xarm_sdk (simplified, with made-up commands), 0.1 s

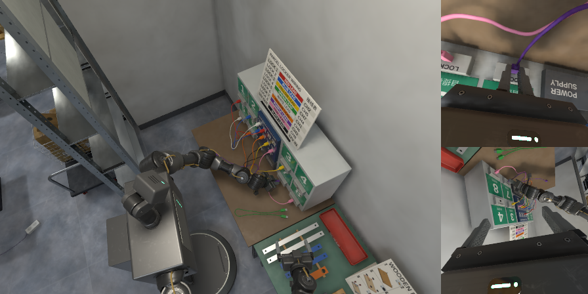R 540 -171 400, 18 80 -57, -98 22 0, 110. L 651 235 64, 67 12 -73, -17 99 0, 15. Base. Camera 308 -339 1643, 5 50 -86, 96 -26 -10
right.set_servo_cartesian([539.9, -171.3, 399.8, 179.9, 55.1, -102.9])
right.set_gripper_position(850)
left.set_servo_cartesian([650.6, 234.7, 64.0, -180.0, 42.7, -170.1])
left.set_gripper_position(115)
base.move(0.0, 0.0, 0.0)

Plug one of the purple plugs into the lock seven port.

right.set_servo_cartesian([540.4, -171.2, 399.5, 179.9, 55.1, -102.8])
left.set_servo_cartesian([656.3, 235.3, 64.3, -180.0, 42.8, -170.1])
left.set_gripper_position(0)
base.move(-0.1, 0.0, 0.0)
